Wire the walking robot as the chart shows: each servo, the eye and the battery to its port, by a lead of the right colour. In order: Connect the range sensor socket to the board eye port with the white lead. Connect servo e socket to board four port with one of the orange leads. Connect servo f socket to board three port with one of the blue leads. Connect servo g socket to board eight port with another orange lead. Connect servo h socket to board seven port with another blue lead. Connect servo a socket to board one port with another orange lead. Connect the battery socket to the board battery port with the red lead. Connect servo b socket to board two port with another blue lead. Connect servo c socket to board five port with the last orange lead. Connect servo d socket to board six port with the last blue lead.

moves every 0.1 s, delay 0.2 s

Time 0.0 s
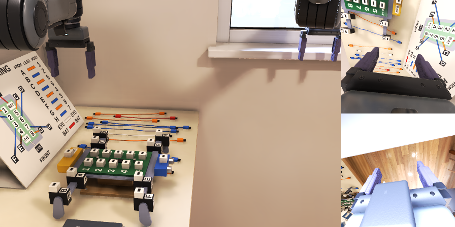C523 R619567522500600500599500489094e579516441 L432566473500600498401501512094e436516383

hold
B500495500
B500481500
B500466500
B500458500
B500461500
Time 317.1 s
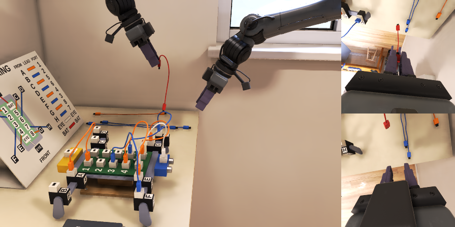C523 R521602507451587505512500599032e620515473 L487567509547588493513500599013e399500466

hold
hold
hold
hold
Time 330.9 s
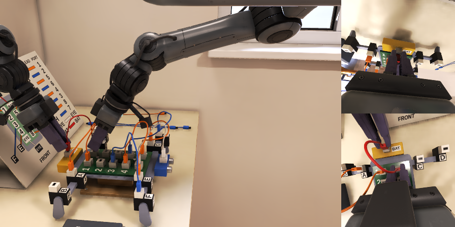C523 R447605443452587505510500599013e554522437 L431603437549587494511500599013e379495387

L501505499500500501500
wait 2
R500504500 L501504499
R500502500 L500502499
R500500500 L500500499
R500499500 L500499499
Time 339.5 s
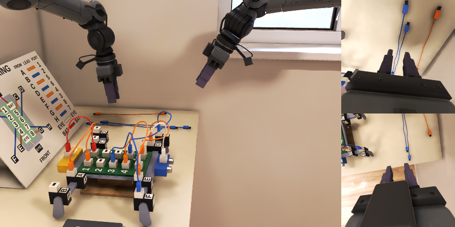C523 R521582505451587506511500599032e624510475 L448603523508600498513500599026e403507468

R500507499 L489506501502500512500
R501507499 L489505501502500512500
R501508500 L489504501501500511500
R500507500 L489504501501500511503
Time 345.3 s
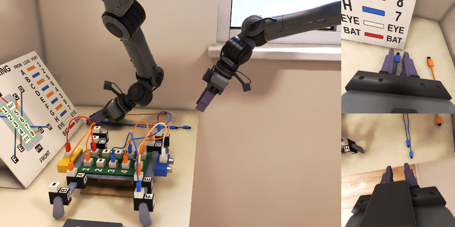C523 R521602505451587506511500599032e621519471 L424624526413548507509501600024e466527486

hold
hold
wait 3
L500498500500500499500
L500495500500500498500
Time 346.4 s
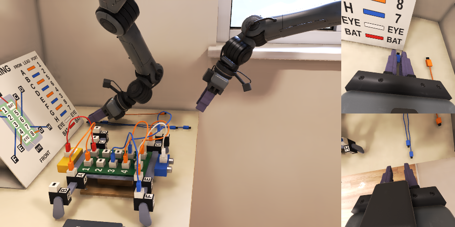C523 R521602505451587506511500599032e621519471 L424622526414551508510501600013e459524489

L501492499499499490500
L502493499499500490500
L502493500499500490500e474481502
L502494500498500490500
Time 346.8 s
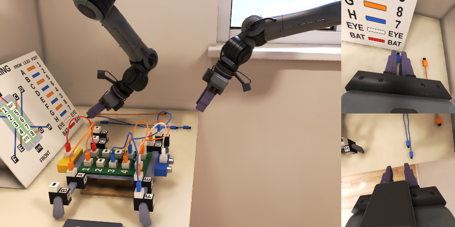C523 R521602505451587506511500599032e621519471 L425617525422563507509501600013e444514493

L502495499498500490500
L503496499499500490500
L502496499499500490500
L503496499499500490500
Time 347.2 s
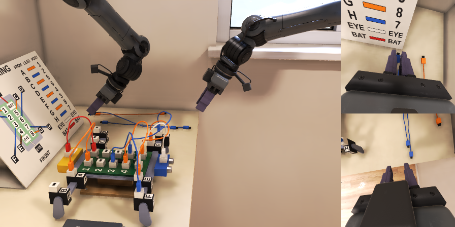C523 R521602505451587506511500599032e621519471 L426614525433574506510501600013e433507493

L503496499499500490500
L503496499499501490500
L504496500499500490500
L504495499499500490500
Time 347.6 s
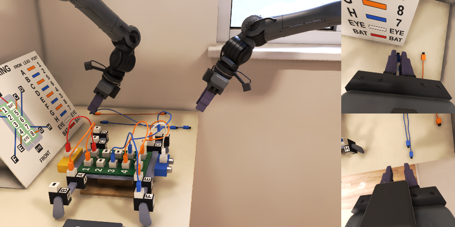C523 R521602505451587506511500599032e621519471 L427612525444583504510501599013e424502490

L504495498499500490500
L504495498499500490500
L505496499499500490500
L506496499499500490500
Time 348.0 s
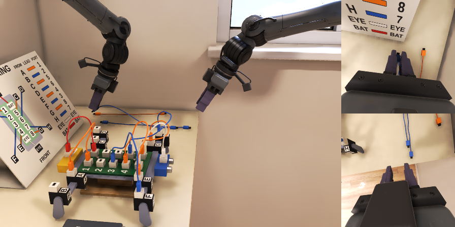C523 R521602505451587506511500599032e621519471 L429610524458590503511501599013e415498486

L507496499499500490500
L507496498499500490500
L508496498499500490500
L509496498499501490500
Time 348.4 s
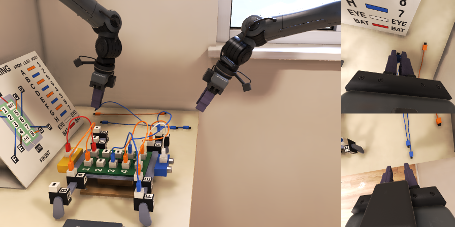C523 R521602505451587506511500599032e621519471 L432608524472596502511501599013e409495482

L509496498499500489500
L509495497499500489500
L510495497499500490500
L511495497499500490500
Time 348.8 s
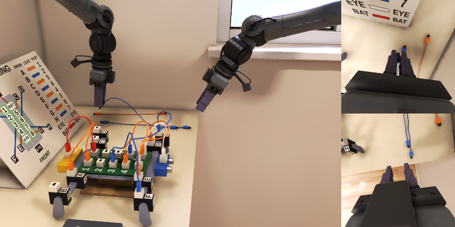C523 R521602505451587506511500599032e621519471 L436606523487599501511501599013e405493478

L512495497499500490500
L512494497499500490500
L512493496499500490500e495494495
L512492496499501490500
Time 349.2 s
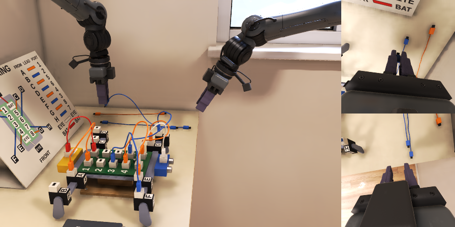C523 R521602505451587506511500599032e621519471 L441604522502600499512500599013e401491474

L513491497499501490500
L512490496498500490500
L513487496499500490500
L514485495499500490500
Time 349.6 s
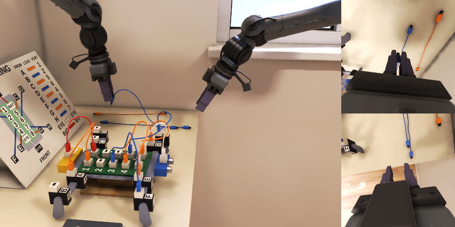C523 R521602505451587506511500599032e621518470 L446600520517598498512500599013e399489472

L516483494499500490500
L518481494499500490500
L518480494499500490500
L518479494498500490500
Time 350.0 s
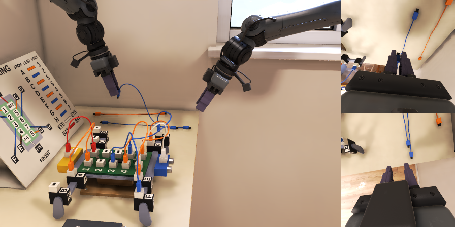C523 R521602505451587506511500599032e621518470 L452594518532595496512500599013e396487468

L518479494499500491500
L518479494499500494500
L517479493499500497500
L517479493
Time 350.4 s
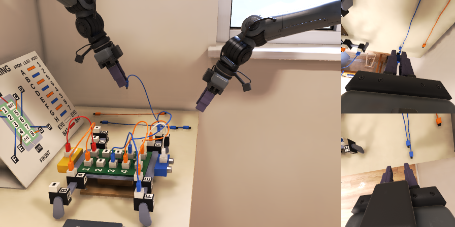C523 R521602505451587506511500599032e621518470 L461584515545589495512500599013e393485465

L518479494
L520479495
L520479495
L519478495
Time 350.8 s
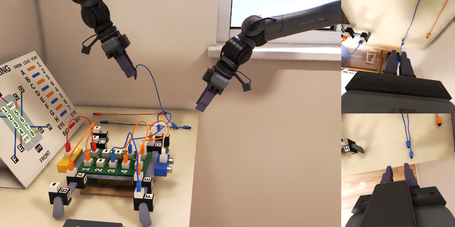C523 R521602505451587506511500599032e621518470 L468575512547588494512500599013e392483464

L517476495
L517476495
L516476495
L515477496
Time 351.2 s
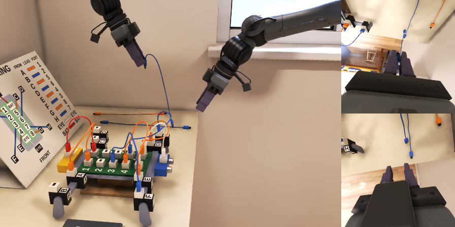C523 R521602505451587506511500599032e621518470 L477565510547588494512500599013e392481465

L514476496e501491505
Re501500502 L513475496
L510476496
L508479497
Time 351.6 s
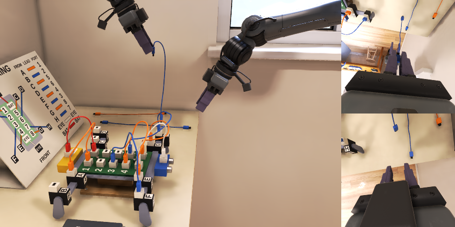C523 R521602505451587506511500599032e621519471 L483555508547588494512500599013e393479467

L505486498
L503492500
L502496500
hold
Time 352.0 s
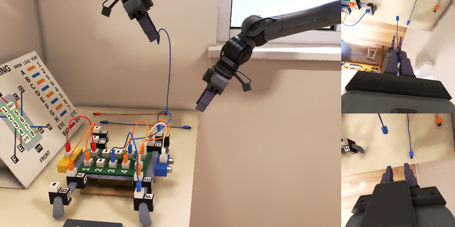C523 R521602505451587506511500599032e621518471 L487546507547588494512500599013e393476468

hold
hold
hold
hold
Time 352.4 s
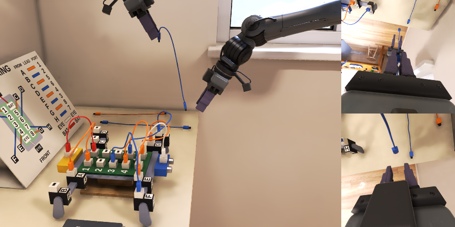C523 R521602505451587506511500599032e621518471 L487545507547588494512500599013e394476468

hold
hold
hold
hold
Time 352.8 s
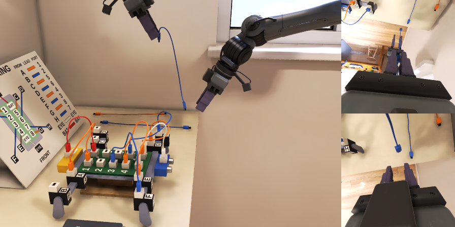C523 R521602505451587506511500599032e621518471 L487545507547588494512500599013e394476468

hold
hold
hold
hold
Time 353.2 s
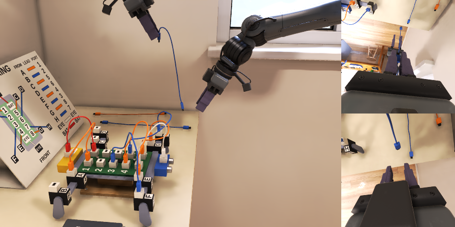C523 R521602505451587506511500599032e621518471 L487545507547588494512500599013e393476468

hold
hold
hold
hold
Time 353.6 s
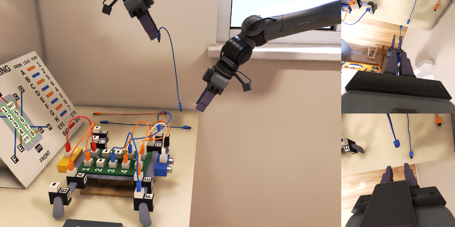C523 R521602505451587506511500599032e621518471 L487545507547588494512500599013e393476468

hold
hold
hold
hold
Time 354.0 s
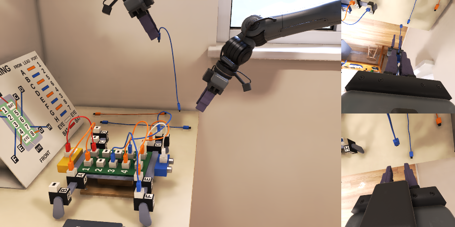C523 R521602505451587506511500599032e621518471 L487545507547588494512500599013e393476468

hold
hold
hold
hold
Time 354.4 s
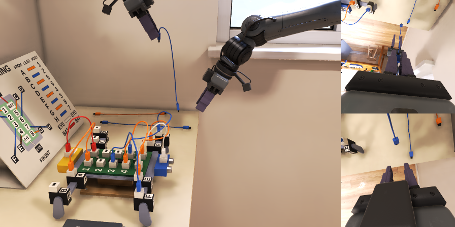C523 R521602505451587506511500599032e621518471 L487545507547588494512500599013e394476468

hold
hold
hold
hold
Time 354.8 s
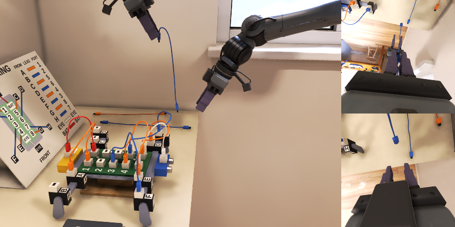C523 R521602505451587506511500599032e621518471 L487545507547588494512500599013e394476468

hold
hold
hold
hold
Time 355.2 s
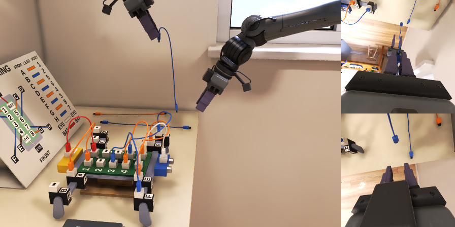C523 R521602505451587506511500599032e621518471 L487545507547588494512500599013e394476468

hold
hold
hold
hold
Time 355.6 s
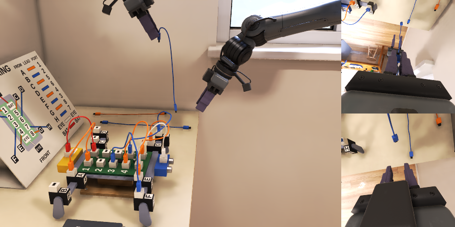C523 R521602505451587506511500599032e621518471 L487545507547588494512500599013e394476468

hold
hold
hold
hold
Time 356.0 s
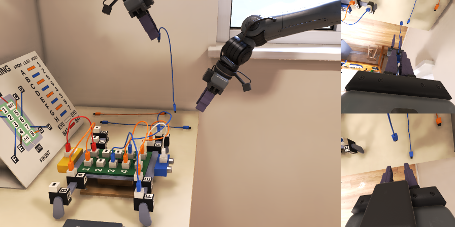C523 R521602505451587506511500599032e621518471 L487545507547588494512500599013e394476468

hold
hold
hold
hold
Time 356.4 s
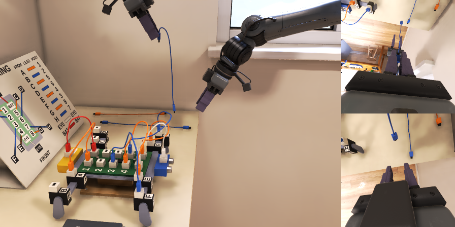C523 R521602505451587506511500599032e621518471 L487545507547588494512500599013e394476468

hold
hold
hold
hold
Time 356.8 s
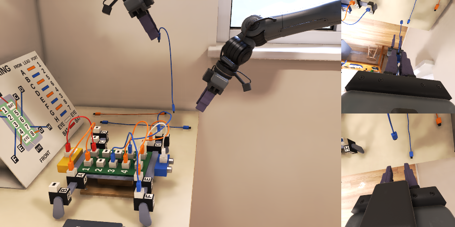C523 R521602505451587506511500599032e621518471 L487545507547588494512500599013e394476468

hold
hold
hold
hold
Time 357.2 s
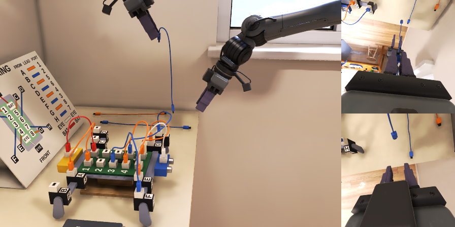C523 R521602505451587506511500599032e621518471 L487545507547588494512500599013e394476468

hold
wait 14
R498500501500499500500
R496501503500497499500
R493501505500495499500
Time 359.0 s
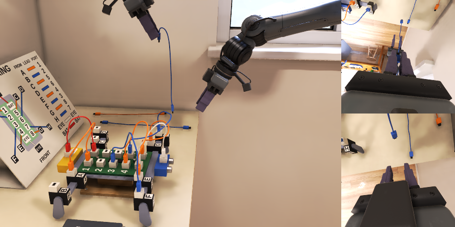C523 R521602505451587506511500599032e621518471 L487545507547588494512500599013e394476468

R489500506499494499500
R486501506499493498500
R484501505500492498500
R483501504500492498500
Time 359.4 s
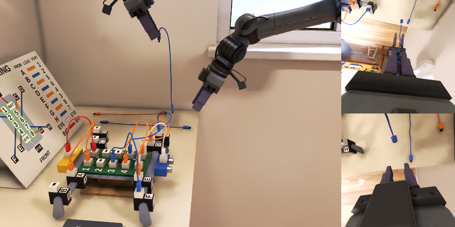C523 R517603507452588501503501600032e616517474 L487545507547588494512500599013e394476468

R483502503500492498503
R481503503500493498500
R481503502500494498497
R480503500
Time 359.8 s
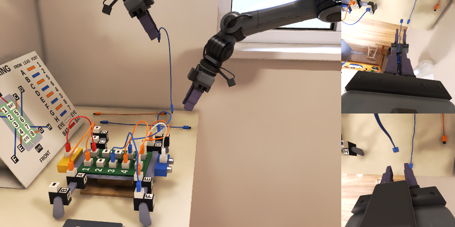C523 R510603509455589495491501600032e605516479 L487545507547588494512500599013e394476468

R479503497
R484502496
R490501498500500500500
R496500500
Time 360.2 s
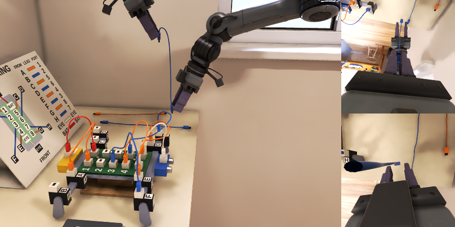C523 R501605508456590493487501599028e595516481 L487545507547588494512500599013e394476468

hold
R500500500
hold
hold
R500500500500500500471
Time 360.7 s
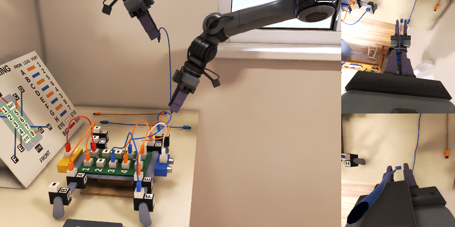C523 R499605508456590493487501599029e592516481 L487545507547588494512500599013e394476468

hold
hold
hold
hold
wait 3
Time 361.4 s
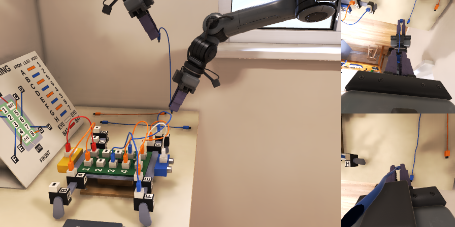C523 R499605508456590493487501599013e592516481 L487545507547588494512500599013e393476468

R499498499 L497501498
R497496499500501500500 L495503496500501499500
R495492497500503500500 L491506492
R493489495500504500500 L488509489500501500500
R491487494500504501500 L485511486500502500500
R490485495500505501500e501497502 L482512484500502500500
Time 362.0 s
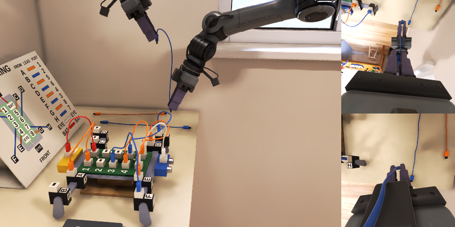C523 R498603507456590494489501599013e593516481 L485546505548588493513500599013e392476465

R491484495500505501500 L481513483500502500500
R490484495500505501500 L481513483500502500500
R490484494500506500500 L481513482500502500500
R489483494500506500500 L480513481500502500500
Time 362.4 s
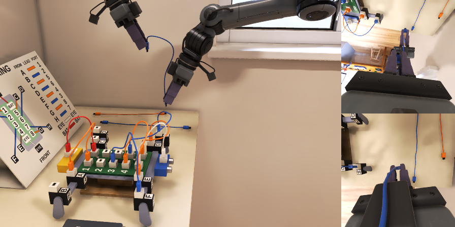C523 R494596505455589498496501600013e594515481 L477551498548588492516500599013e388475457

R489484495500505501500 L481514481500502500500
R490485495500505501500 L482514482500502500500
R490484495500505501500 L482514482500502500500
R490484494500505501500 L480514481500502500500
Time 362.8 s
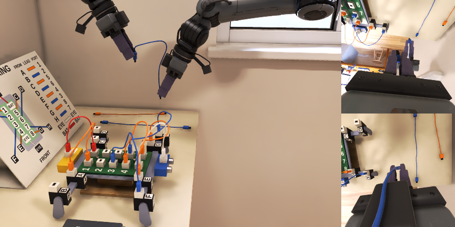C523 R489589502454589502505500600013e593515481 L469557490547588491519500598013e384474447

R490484494500505500500 L480513482500502500500
R489484494500506500500 L481513482500502499500
R489484494500506500500 L481514483500502500500
R490485494500505501500 L481513484500502500500
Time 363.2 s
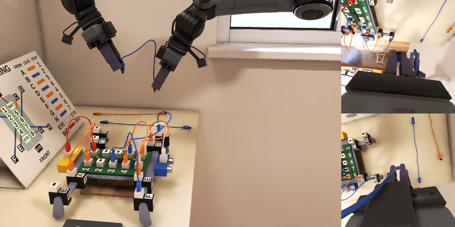C523 R485582500453588506513501599013e591514482 L460563482547587490522500598013e382472439

R492486495501504501500 L482512485
R493488495500504500500 L485510487500501500500
R494491496500503500500 L490507490
R497495498500502500500 L494504495500501500500
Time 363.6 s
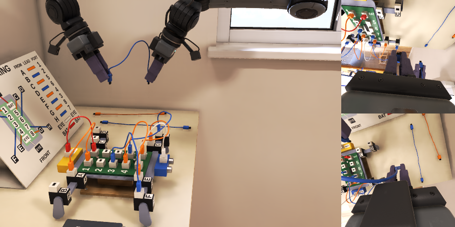C523 R481576498453588510521500598013e588514482 L452569475548587488525500597013e381470432

R499498500 L497502498
hold
hold
hold
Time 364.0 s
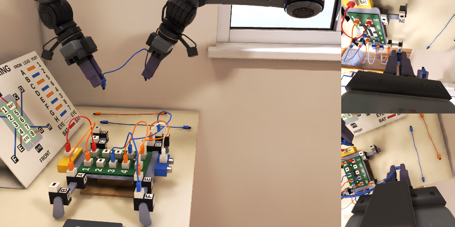C523 R479573496454588511524500597013e586513482 L449571472548587487526500597013e381469430

B496500501
B487501504
L500500498 B475502508
B462503513
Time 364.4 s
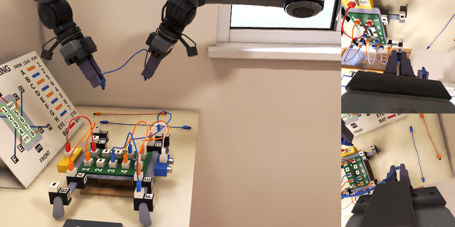C523 R479573496454588511524500597013e586513482 L449571471548587488526500597013e381469429

B452503516
B444503518
B440504519
B439504520
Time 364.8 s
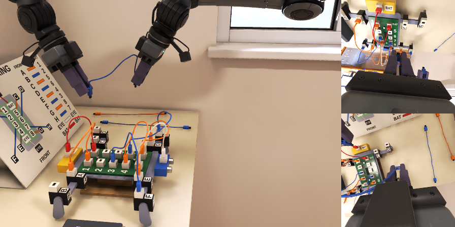C523 R472573476453588509520500598013e580513469 L443571450548587489522500598013e377469409

B441503520
B446503518
B453503515
B463503512
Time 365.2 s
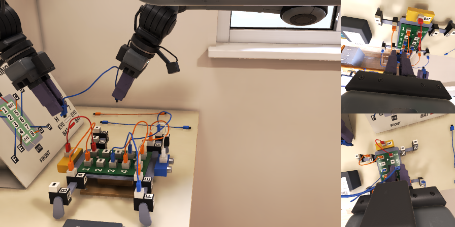C523 R464573446453588506514500599013e572513446 L436571418549587492516500599013e373468373

B475502509
B489501504
hold
hold
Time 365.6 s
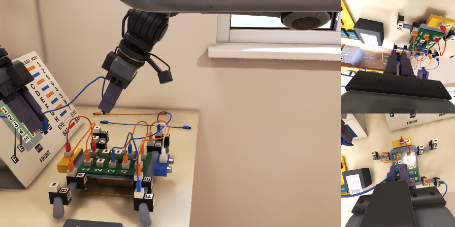C523 R460573429452588505510500599013e568513431 L433571400549587494512500599013e372468351

hold
hold
hold
hold
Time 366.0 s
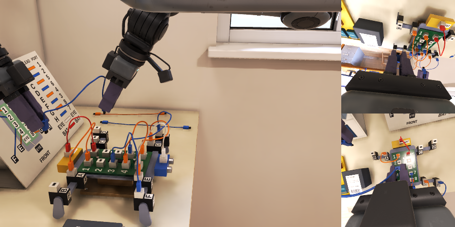C523 R460573430452588505510500599013e568513430 L433571401549587494513500599013e372469350

R500503500 L500502500
R500507499 L500506500
R500512499 L500511499
R500517498 L500516498
R499520498 L500519498500499501500
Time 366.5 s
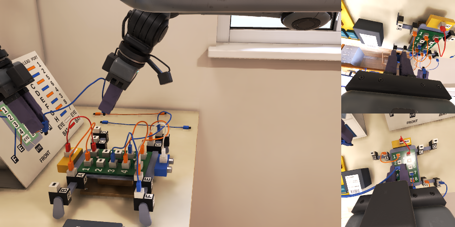C523 R460574430452588505511500599013e568514430 L433573401549587494512500599013e372469351

R498520500 L501520498
R497520500 L501519499
R497520500 L500520500
R496520500 L500520500
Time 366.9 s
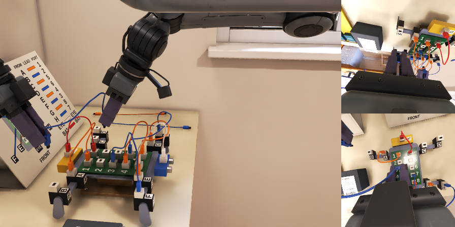C523 R459583429453588505510500599013e568517428 L434580400548587494512500599013e371472355

R495520500 L500519499
R493519500 L499519499
R492520501 L499519499
R495520501 L499518499
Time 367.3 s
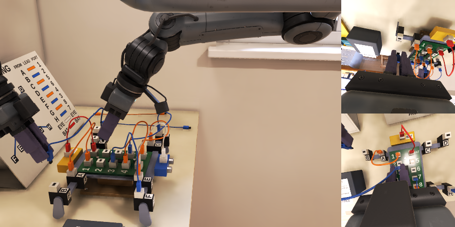C523 R457592429452588504510501599013e566520425 L434589400548587494512500599013e372475359

R498518500 L500517500
R500513500e497501498 L501512500
R500508500 L501507501
R500504501 L500504500
